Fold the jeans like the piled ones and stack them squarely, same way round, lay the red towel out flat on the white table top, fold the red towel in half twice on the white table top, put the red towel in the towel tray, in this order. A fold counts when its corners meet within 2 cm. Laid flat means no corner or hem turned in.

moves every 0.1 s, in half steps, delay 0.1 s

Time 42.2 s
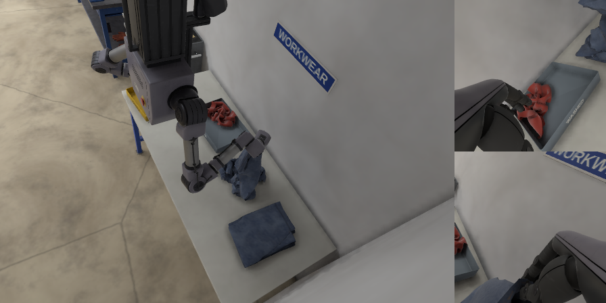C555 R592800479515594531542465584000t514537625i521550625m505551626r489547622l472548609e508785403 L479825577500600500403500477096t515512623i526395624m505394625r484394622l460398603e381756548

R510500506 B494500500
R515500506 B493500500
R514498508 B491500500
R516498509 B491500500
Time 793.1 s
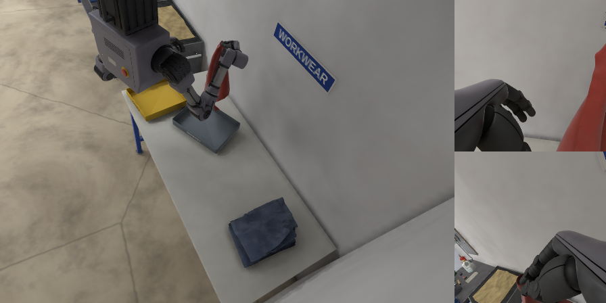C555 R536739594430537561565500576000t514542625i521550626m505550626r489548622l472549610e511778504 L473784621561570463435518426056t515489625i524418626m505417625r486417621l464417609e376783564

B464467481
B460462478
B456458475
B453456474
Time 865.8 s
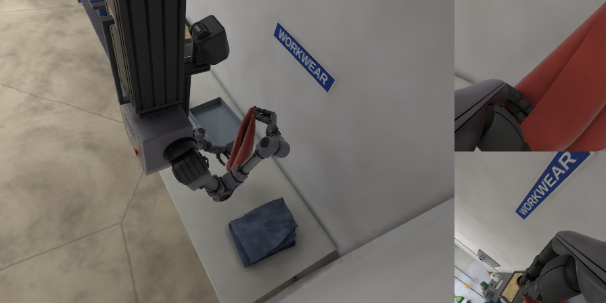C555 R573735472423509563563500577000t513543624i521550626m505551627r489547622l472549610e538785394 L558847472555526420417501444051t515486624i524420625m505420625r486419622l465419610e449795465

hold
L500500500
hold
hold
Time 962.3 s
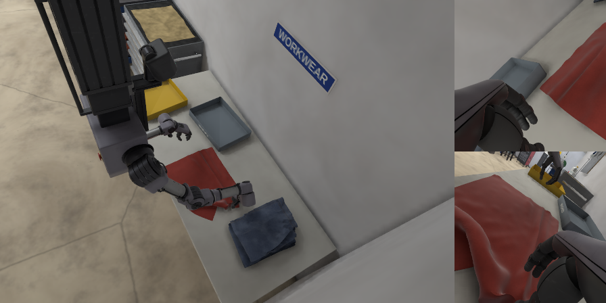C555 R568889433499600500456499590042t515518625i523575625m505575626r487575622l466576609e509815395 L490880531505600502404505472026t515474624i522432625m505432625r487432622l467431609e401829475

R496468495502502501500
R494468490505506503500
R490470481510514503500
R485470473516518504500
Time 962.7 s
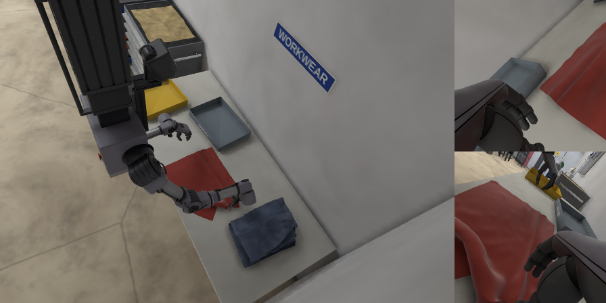C555 R567882433499600502457498590042t515518625i523575625m505575626r487575622l466576609e506817391 L490880531505600502404505472026t515474624i522432625m505432625r487432622l467431609e401829475

R483468470518520505500
R484466471518520505500
R484466471518520505500
R483468470519520506500
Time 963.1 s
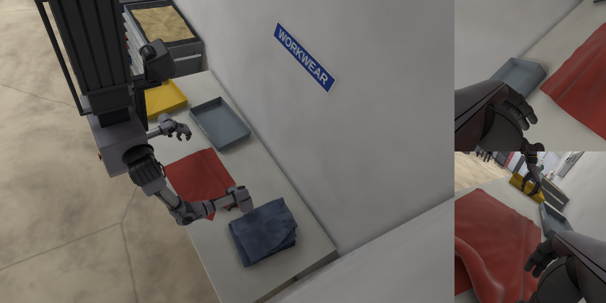C555 R564875428497599513470486594042t515518625i523575625m505575626r487575622l466576609e500820376 L490880531505600502404505472026t515474624i522432625m505432625r487432622l467431609e401829475

R483470470519520506500
R484468471518522505500
R483468472518522505500
R483470472518520505500
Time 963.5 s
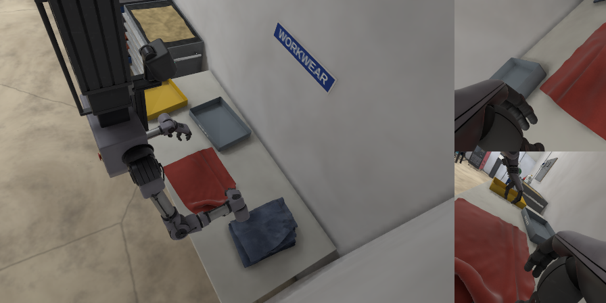C555 R560868422497596526485474595042t515518625i523575625m505575626r487575622l466576609e494818358 L490880531505600501404505472026t515474624i522432625m505432625r487432622l467431609e401829475

R489482482511512504500
hold
hold
hold
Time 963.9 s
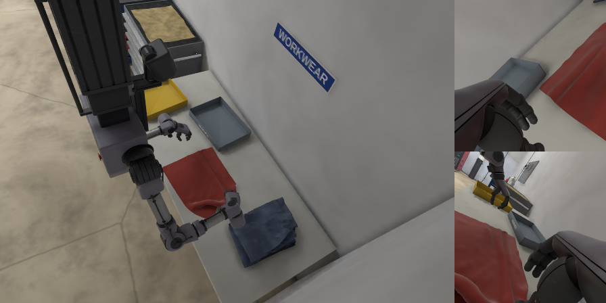C555 R558864419497594534495466594042t515518625i523575625m505575626r487575622l466576609e490814348 L490880531505600502404505472026t515474624i522432625m505432625r487432622l467431609e401829475

B499500500
B492495500
B481488500
B468479500
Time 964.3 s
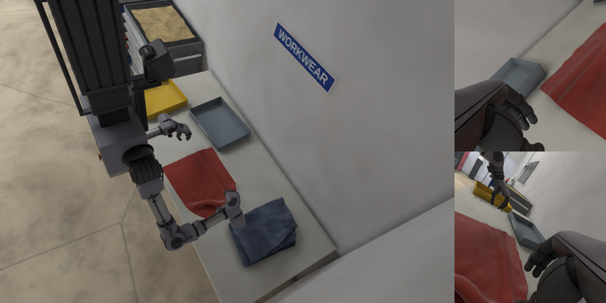C555 R558864419497594534495465594042t515518625i523575625m505575626r487575622l466576609e490815347 L490880531505600502404505472026t515474624i522432625m505432625r487432622l467431609e401829474

B458472500
B452468500
B451467499
B454469499
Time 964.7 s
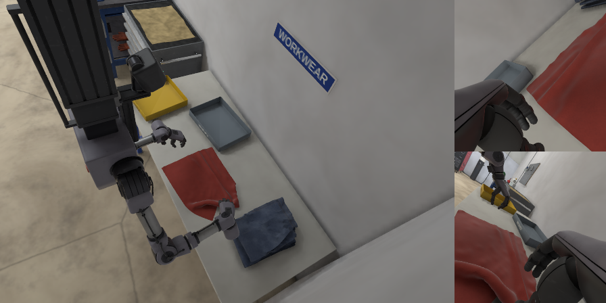C555 R549864401497594534495466594042t515518625i523575625m505575626r487575622l466576609e481815330 L481880513505600502404505472026t515474624i522432625m505432625r487432622l467431609e392829457

B461474500
B472481500
B486490500
hold
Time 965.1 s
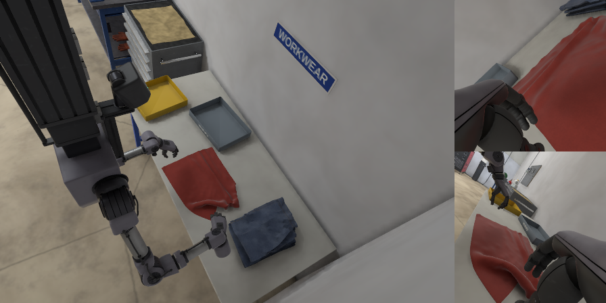C555 R539864382497594534495466594042t515518625i523575625m505575626r487575622l466576609e472815312 L471880494505600502404505472026t515474624i522432625m505432625r487432622l467431609e382829439

hold
hold
hold
hold
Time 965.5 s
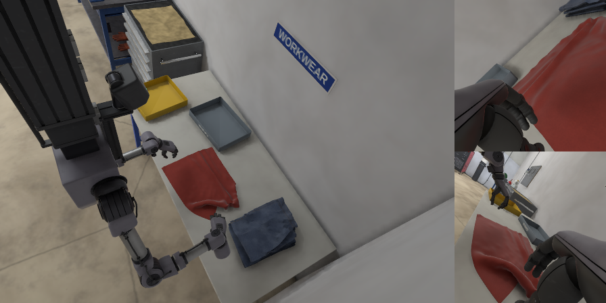C555 R539864382497594534495466594042t515518625i523575625m505575626r487575622l466576609e471815311 L471880494505600502404505472026t515474624i522432625m505432625r487432622l467431609e382829438

hold
R498512515493510501500t500503500i500499501m500497500r500498500l500498500 L496504495499498502500t500502500i500497500m500497500r500497500l499497500
R500524530487518502500t500504500i500496501m500496500r500496500l501496500 L492510489499494502500t500503500r500496500
R496530539485524503500t500502500i500500501m500499500 L491514488499492502500m500497500
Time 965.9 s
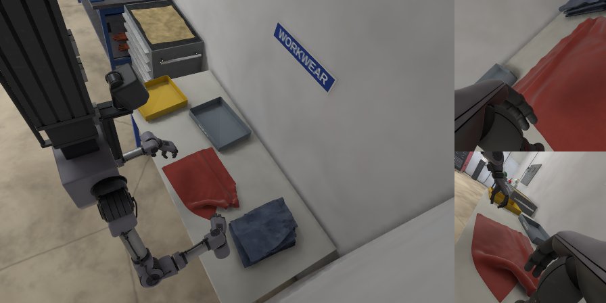C555 R539865383498595532497468595041t515519625i523575625m505575626r487575622l466575609e470816312 L471880494505600501404505472027t515474624i522432625m505432625r487432622l467431609e382829438

R499528538485524503500t500508499i500496499m500498499 L493512487499492502500r500499500
R496530539483524502500t500501500i500498500m500499500 L493512487499492502500
R496530539483524502500i500498500 L492512489501494503500
R497530537483524502500m500499500 L491512488499494502500
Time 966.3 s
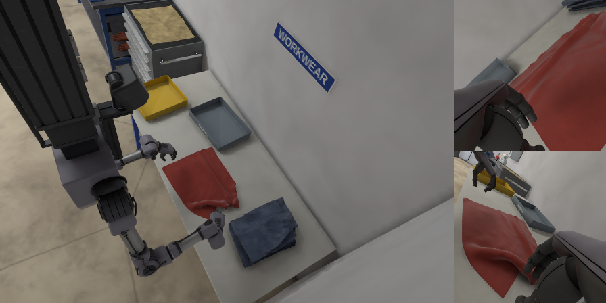C555 R539871390500598522514478597032t515525624i523571625m505572625r487571621l467572609e464823324 L469883491503600501406503466032t515477624i523430625m505429625r487429622l467429609e382829433

R497530537483524502500 L493514484498492503500
R497530537484524500500 L492514486498492503500
R498528536486522501500 L493512487499494502500
R499530538485522503500 L493512487499494502500
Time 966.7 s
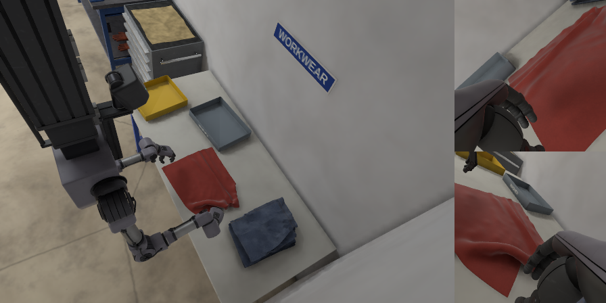C555 R539878398501599511531490594033t515523625i523571626m505571625r487571621l467572609e458828340 L467885488501600500408501462032t515477624i523430625m505429625r487429622l467429609e382828429

R497532537485522503500 L493514487499494502500
R497542535488514500500 L494524490501496503500
R498554529 L494534490
R500560525 L498536492
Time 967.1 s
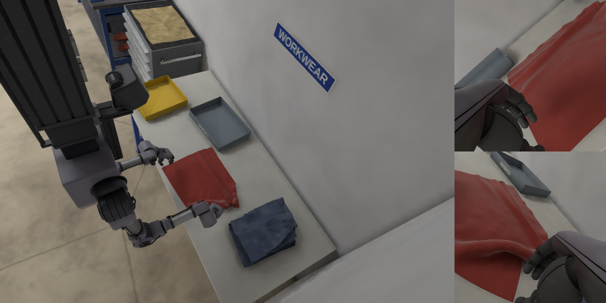C555 R538885405499600501544499590033t515523625i523571626m505571625r487571621l467572609e455829354 L466889486500600500409500458032t515477624i523430625m505429625r487429622l467429609e382827427

R500556525 L499534493
R499538518 L499522497
hold
hold
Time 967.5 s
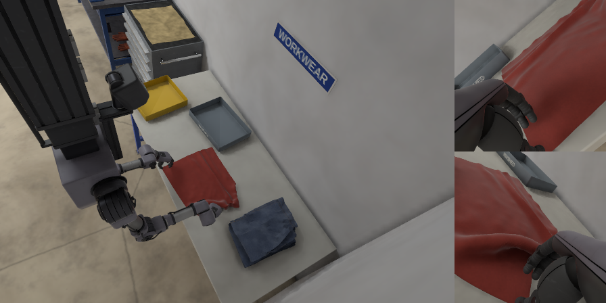C555 R538896410499600500544500590033t515523625i523571626m505571625r487571621l467572609e456828360 L465896485499600500409500458032t515477624i523430625m505429625r487429622l467429609e382827427

hold
hold
hold
R502500501
hold
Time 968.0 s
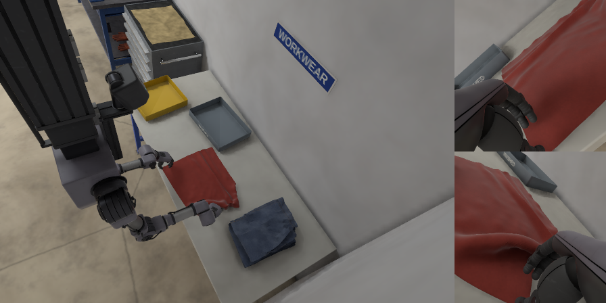C555 R538896410500600500544500590033t515523625i523571626m505571625r487571621l467572609e456828360 L465896484499600500409500458032t515477624i523430625m505429625r487429622l467429609e382827427

hold
hold
R499510497 L497512498
R498520495 L495522497
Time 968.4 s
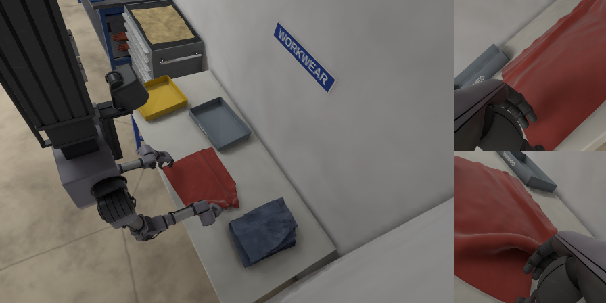C555 R538896410500600500544500590033t515523625i523571626m505571625r487571621l467572609e456828360 L465896484500600500409500458032t515477624i523430625m505429625r487429622l467429609e382827427

R497526494 L494528494
R497524494 L497524496
R497514496 L498516499
hold
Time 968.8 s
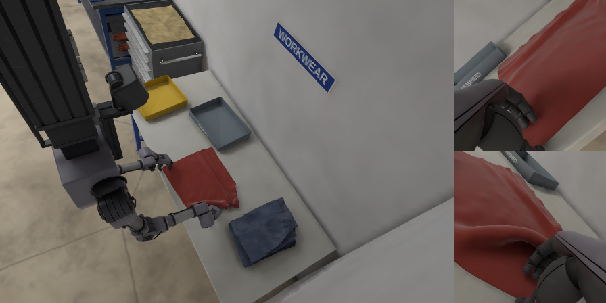C555 R538901408500600500544500590033t515523625i523571626m505571625r487571621l467572609e457828359 L464901484499600500409500458032t515477624i523430625m505429625r487429622l467429609e382827428

hold
hold
R500502500
L499502497
R499504502 L499506497
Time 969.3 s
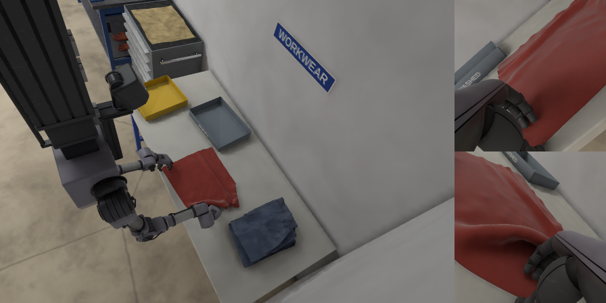C555 R538901408500600500544500590033t515523625i523571626m505571625r487571621l467572609e457828359 L464901484499600500409500458032t515477624i523430625m505429625r487429622l467429609e382827428

R499506502 L499508497
R499508502 L500506500
R500508500 L500506500
R499508497
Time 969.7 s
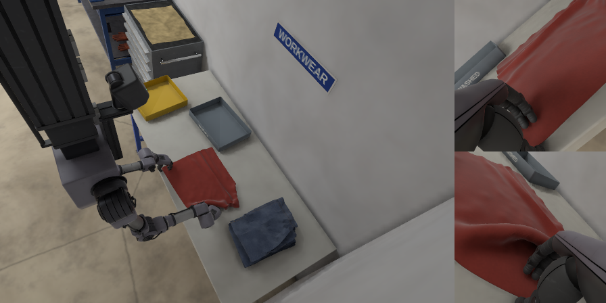C555 R538902409500600501544500590033t515523625i523570626m505571625r487571621l467572609e457828360 L464902483500600501409500458032t515477624i523430625m505430625r487429622l467429609e382827428

Ri500501500 L498506499i500499501
Li500498501
Ri500502500
Rm500501501 Lm500498501
Li500497501
Rt499500500
Rt499502500i500499500m500499501r500499500l500498500 Lt501498501i500500501m500500501r500502500l500502500
Rt499505500i500496500m500495500r500495500l501495500 Lt500495500i500504500m500504500r500505500l501505500
R497506498i500496500 Lt500495500i499505500m500505500r500505500
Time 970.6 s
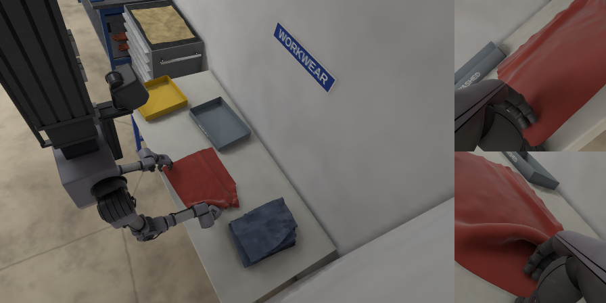C555 R538902409500600501544499590032t515523625i523570625m505569625r487571621l467571609e458828360 L465902484500600501409500458031t515477625i522431626m505430625r487430622l467430609e382827428

Rt500506500i500496500m500495500r500495500l501495500 L497506498t500493500i499506500m500505500r500505500l501505500
R497506498t500506499i500495500m500495500r500495500l501495500 Lt500494500i499506500m500505500r500505500l501505500
Rt500507499r500495500l501495500 Lt500494500i499506500m500505500r500505500l501505500
Ri500495500m500495500r500495500l501495500 Lt500494500i499506500m500505500r500505500l501505500
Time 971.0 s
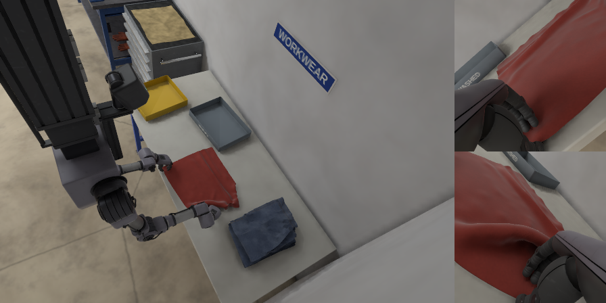C555 R538902409500600500544500590021t515528624i522564625m505563625r488564622l468564609e457828360 L465902484500600501409500458019t515472625i522438626m505436625r488437622l468436609e382828428

Rt500504500i500495500m500496500r500495500l501495500 Lt500493500i499506500m500505500r500505500l501505500
Rt500503500i500495500m500496500r500495500l501495500 Lt500493499i499507499m500506499r500505500l501505500
Rt500503500i500495500m500496500r500495500l501494500 Lt500491499i499507499m500506499r500505500l501506500
Rt500504500i500495500m500496500r500495500l501494500 Lt500491499i499506500m500499500r500505500l501506500
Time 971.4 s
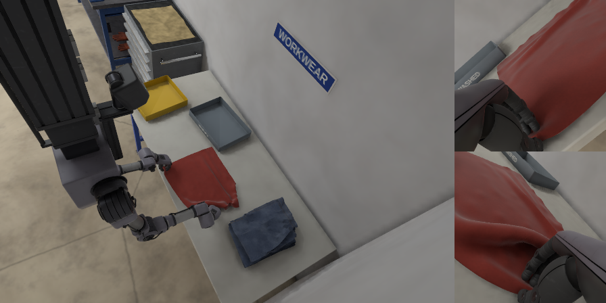C555 R538902409500600501544499590010t515533624i521559625m505557625r488557622l470558610e458828360 L464902484500600500409500458008t515467625i521445625m505442625r488443622l470443610e382827428

R497508496t500504500i500495500m500496500r500495500l501494500 Li500505500r500505500l501506500
Rt500504500i500495500m500496500r500495500l501494500 L498504499t500492499i499506499r500506500l501506500
Rt500504500i500495500m500496500r500495500 Lt501490499r501506500
Rt500505500i500495500m500496500r500495500 L497506498t501491497m500502499r500503500l500501499
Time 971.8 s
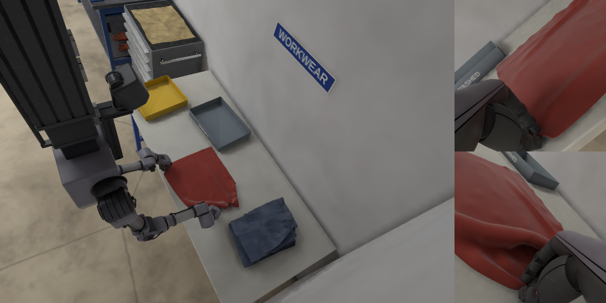C555 R538902409500600501544499590001t515536624i521553625m505553625r489551622l471550610e458828360 L465902484500600500409500458004t514464626i521448626m505440625r489449622l471450610e382827428

Rt500506500i500494499m500495500 Lt502484494i499509496m500504498r500502499l500500499
R496508495t500501500i500499500m500495500 Lt503476490i499515494m500507498r500502499l500501500
Rt501512496i499493497m500497498 Lt504473489i499516493r500501500
R494508494t502521492i499488495m500495497 Lt504474490i499516494l500501500
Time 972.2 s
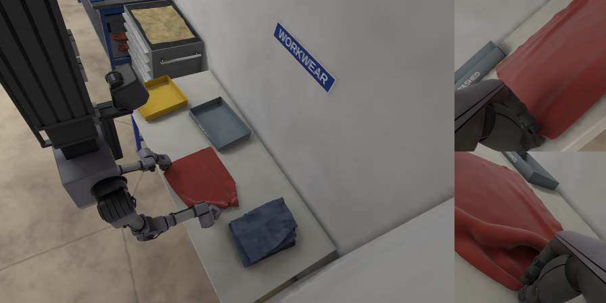C555 R539902409500600501544499590000t515535626i521551626m505550626r489547622l472549610e458828360 L465902484500600500409500458001t514462625i521449626m505443625r489453621l472451609e382827428

Rt503528489i499485494m500493496 Lm500505498
hold
R495506497 L498504499
R494498494501504503500 L498496503498502499500
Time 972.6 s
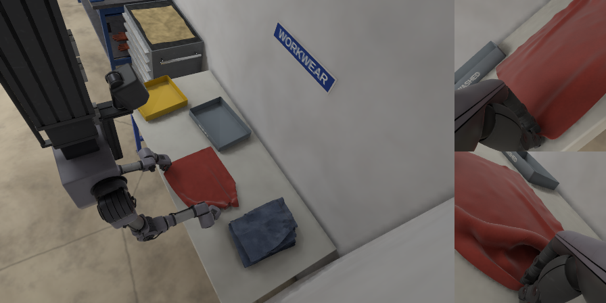C555 R538902409500600501544499590000t515536625i521550625m505551626r489547622l472549610e458828360 L465902484500600500409500458001t514462625i521449626m505443625r489453622l472452609e382827428

R490488492503508504500 L498486508497504498500
R490480492503510504500 L500478512497506498500
R496476495503510504500 L502476513496506500500
R496476495502510505500 L503476511496506500500
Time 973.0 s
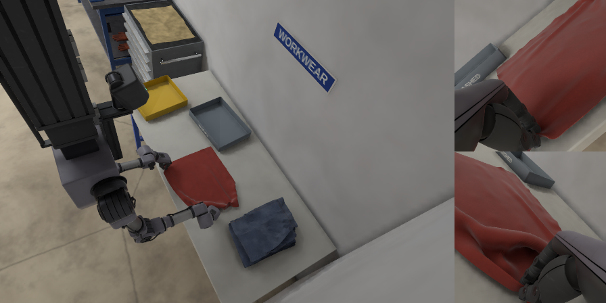C555 R537899408498600502549499587000t515537625i521550625m505551626r489547622l472549610e455829358 L464899485501600498408500461001t514461625i521448626m505443625r489453622l472452609e381828430

R494476494502512505500 L502476513495508497500
R490474492503514504500 L499474513495506497500
R486472492504514505500 L500470516493504496500
R484470489503516506500 L503468515490502497500
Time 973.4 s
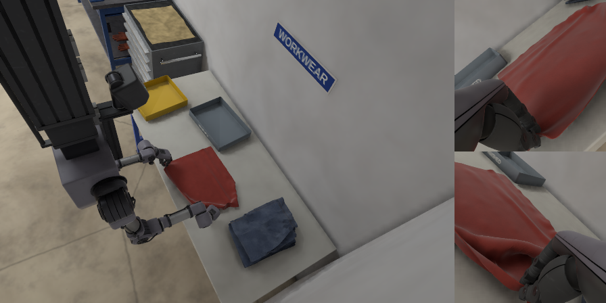C555 R535894406495600504557499582000t515537625i521550625m505551626r489547622l472549610e452829357 L465893488502600495406500465001t514461625i521448626m505443625r489453622l472452609e379828434

R482468488505520507500 L504466518489500496500
R482466488507522508500 L503466520489500496500
R478466486507522508500 L499466518489500496500
R478466486505522507500 L500466516489500496500
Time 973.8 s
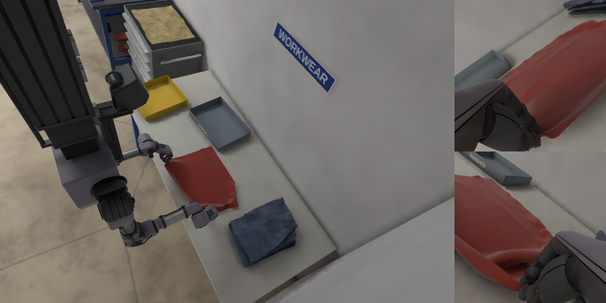C555 R531887404491599510568499573000t515537625i521550625m505551626r489547622l472549610e445830354 L465886491505599487406500465001t514461625i521448626m505443625r489453622l472452609e377829440

R479468488505520507500 L500466516489500496500
R488482493504512505500 L500478512
hold
R501500498
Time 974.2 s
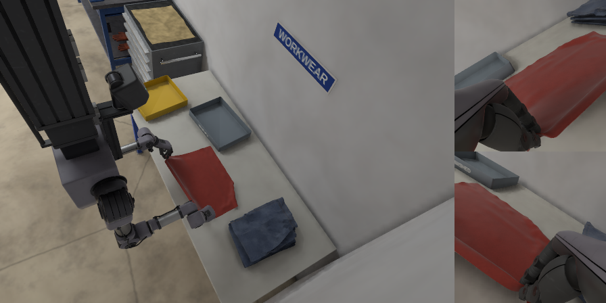C555 R527881402488598514576500565000t514537625i521550625m505551626r489547622l472549610e440830351 L466881493507598481406500465000t514461625i521448626m505443625r489453622l472452609e374829447

hold
hold
hold
hold
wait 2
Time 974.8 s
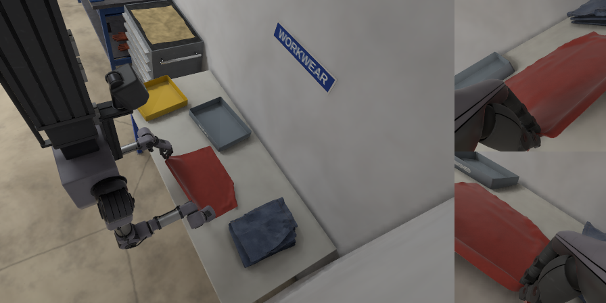C555 R528881402488598514576500565000t514537625i521550625m505551626r489547622l472549610e440830351 L466881493507598481406500465000t514461625i521448626m505443625r489453622l472452609e374829447

hold
R499470497502504501500 L503470502497498498500
R497440494505508503500 L505440503495496497500
R497426494507508504500 L507426504495494497500
R496426491506508506500 L505426503495494497500
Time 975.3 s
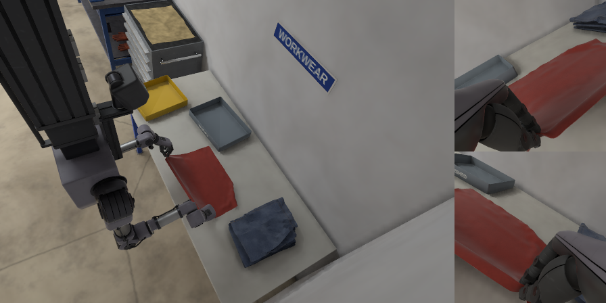C555 R527873402488598517578499562000t514537625i521550625m505551626r489547622l472549610e439830350 L466873494509597479407500463000t514461625i521448626m505443625r489453622l472452609e374829448

R498424492508508507500 L506426506493496496500
R497424494508508507500 L505426507492496498500
R497426494506508506500 L506426506492494498500
R497426494506508506500 L505426503494494499500
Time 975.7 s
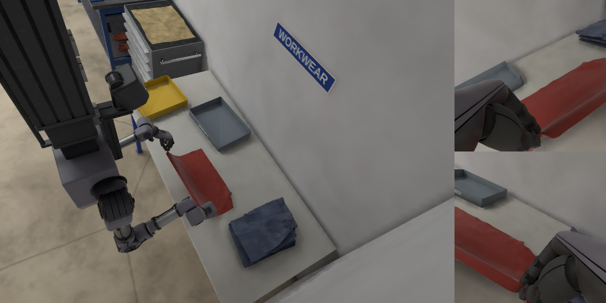C555 R526857400485596522582499557000t514537625i521550625m505551626r489547622l472549610e440830347 L468857494512596475408500460000t514461625i521448626m505443625r489453622l472452609e374829453

R497426494506508506500 L505426503495496497500
R498424492507508504500 L506424506493496496500
R497426494509508505500 L506426506492494498500
R497428494508508507500 L507426504492494498500
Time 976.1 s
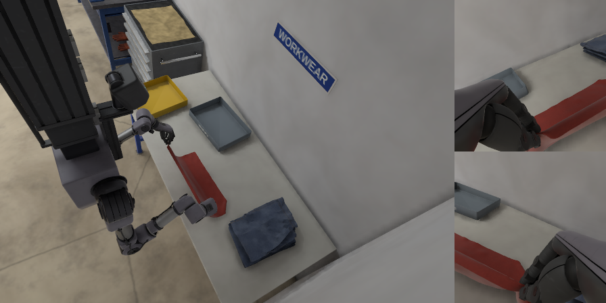C555 R525842399484595528585499552000t514537625i521550625m505551626r489547622l472549610e443830345 L469841495515595471410500456000t514461625i521448626m505443625r489453622l472452609e375829459

R498428492506506506500 L508426502495496497500
R497430494506506506500 L507428504495496497500
R497456496 L503456502
R501484498502502501500
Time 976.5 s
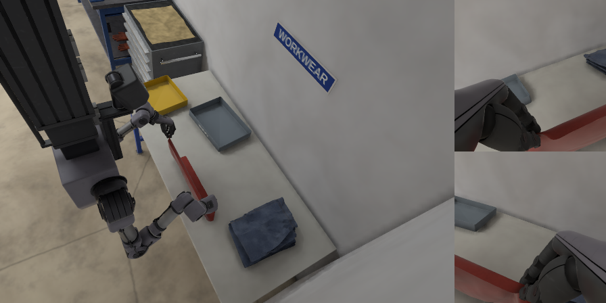C555 R525827398482593533588500548000t514537625i521550625m505551626r489547622l472549610e450829341 L471826495518593468412500453000t514461625i521448626m505443625r489453622l472452609e380828468

hold
L500500500
R500500500
B495501500
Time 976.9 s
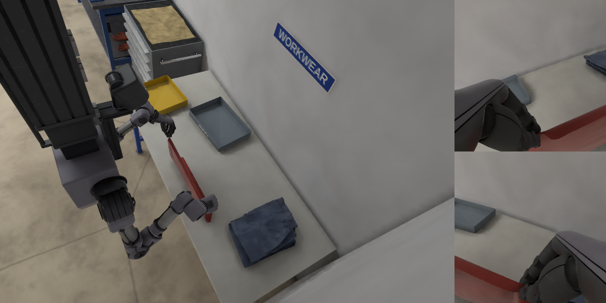C555 R525826398482592534588500547000t514537625i521550625m505551626r489547622l472549610e452829341 L471826495518593467412500453000t514461625i521448626m505443625r489453622l472452609e380827469

B483501500
B467502501
B453502501
B445502501
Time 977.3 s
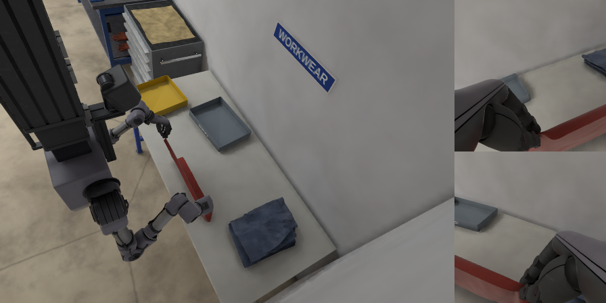C555 R517826394482593533588500548000t514537625i521550625m505551626r489547622l472549610e446829338 L463826492518593467412500453000t514461625i521448626m505443625r489453622l472452609e374827467

B442502501
B446503501
B457502500
B471502500
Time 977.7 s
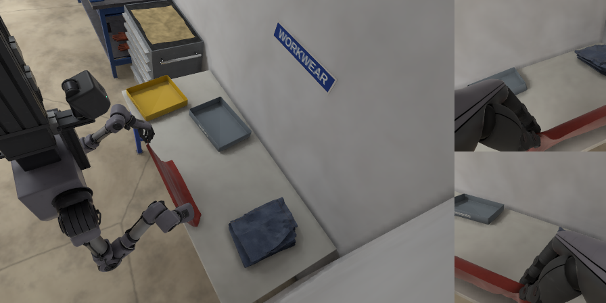C555 R495827384482593533588500548000t514537625i521550625m505551626r489547622l472549610e425829328 L441826481518593467412500452000t514461625i521448626m505443625r489453622l472452609e353827456

B487501500
hold
hold
hold
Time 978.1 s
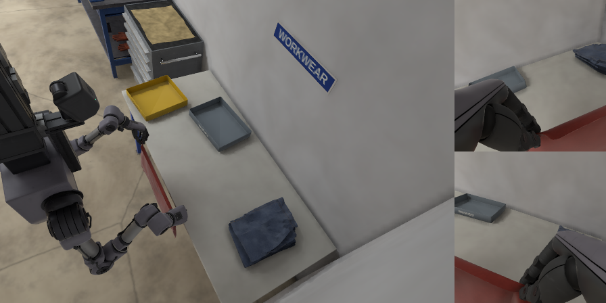C555 R490826382482592534588500548000t514537625i521550625m505551626r489547622l472549610e417829324 L436826479518593467412500452000t514461625i521448626m505443625r489453622l472452609e346827453

hold
hold
hold
hold
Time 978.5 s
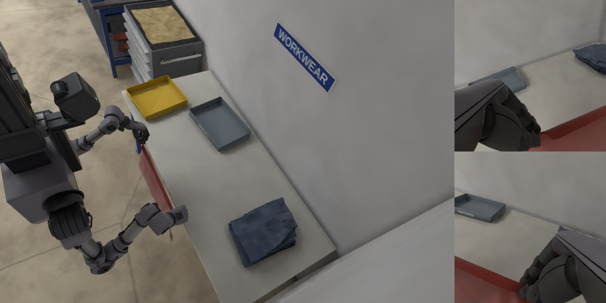C555 R491826382482592534588500548000t514537625i521550625m505551626r489547622l472549610e418829325 L436826479518593467412500452000t514461625i521448626m505443625r489453622l472452609e346827453

R503524499496500503500 L503524499500500504500
R506548501495500504500 L507548499499500506500
R509560500494500506500 L510560499498500508500
R509556500493500505500 L508558502500500509500
